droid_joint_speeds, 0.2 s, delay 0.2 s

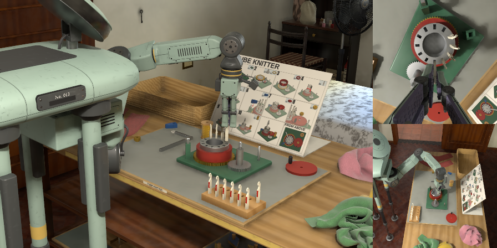R joints -46 115 73 100 62 101 -1, 675 -84 158, 0 0 -100, 86 50 0, 4. Torso joints 581. Base. Camera -648 -1124 763, 69 64 -34, 68 -73 1

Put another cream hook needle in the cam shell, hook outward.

[0.00, -0.02, 0.02, 0.02, 0.02, -0.02, -0.01, 1.00, 0.000, 0.000, 0.000, 0.00]
